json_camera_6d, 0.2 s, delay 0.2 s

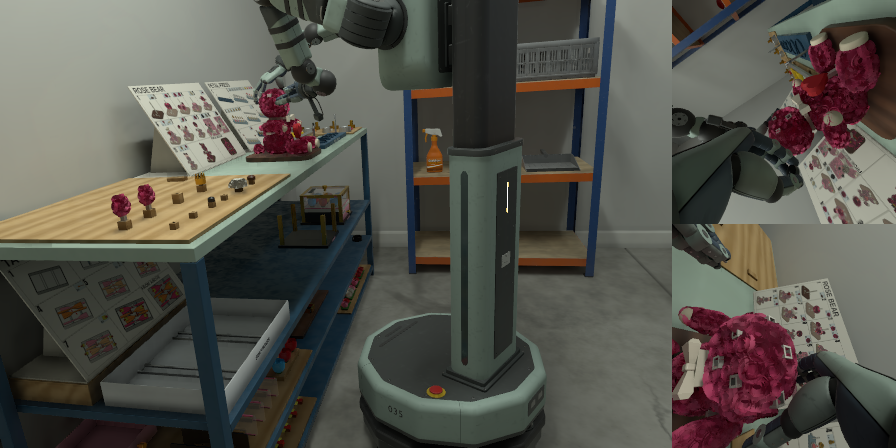R -218 -420 1684, -2 89 46, -90 18 -40, 81, tips 13 -11 103, 17 82 106, 3 90 105, -11 90 102. L -172 -375 1515, -91 27 31, -17 45 -88, 6, tips 13 -29 105, 20 -49 106, 5 -47 105, -8 -36 47. Base. Camera 1026, -7 -96 -28
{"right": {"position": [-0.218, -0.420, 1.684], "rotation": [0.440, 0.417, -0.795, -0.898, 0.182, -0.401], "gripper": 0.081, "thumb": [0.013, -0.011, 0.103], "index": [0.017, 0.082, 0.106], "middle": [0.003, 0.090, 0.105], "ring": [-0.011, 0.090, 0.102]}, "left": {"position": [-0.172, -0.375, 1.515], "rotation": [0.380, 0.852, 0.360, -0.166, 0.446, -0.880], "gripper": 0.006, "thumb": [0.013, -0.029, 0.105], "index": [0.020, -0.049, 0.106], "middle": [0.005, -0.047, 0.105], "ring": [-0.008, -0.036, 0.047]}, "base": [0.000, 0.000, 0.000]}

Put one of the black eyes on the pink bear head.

{"right": {"position": [-0.216, -0.418, 1.685], "rotation": [0.445, 0.415, -0.793, -0.895, 0.187, -0.404], "gripper": 0.081, "thumb": [0.013, -0.010, 0.103], "index": [0.019, 0.081, 0.106], "middle": [0.003, 0.090, 0.105], "ring": [-0.011, 0.090, 0.102]}, "left": {"position": [-0.138, -0.408, 1.595], "rotation": [0.135, 0.933, 0.334, -0.191, 0.355, -0.915], "gripper": 0.000, "thumb": [0.016, -0.043, 0.100], "index": [0.018, -0.039, 0.103], "middle": [0.005, -0.043, 0.103], "ring": [-0.008, -0.037, 0.047]}, "base": [0.000, 0.000, 0.000]}
